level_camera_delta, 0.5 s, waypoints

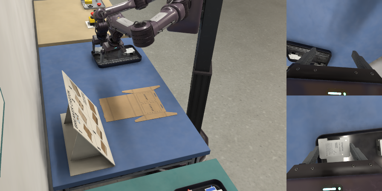R -258 973 1838, -14 93 35, 94 1 35, 86. L -160 865 1527, -20 94 28, -82 0 -57, 106. Base. Camera 1029, 2 59 80, 100 -4 0

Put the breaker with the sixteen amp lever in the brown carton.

R511463522500464500486 L513509543501503501500 B500500500
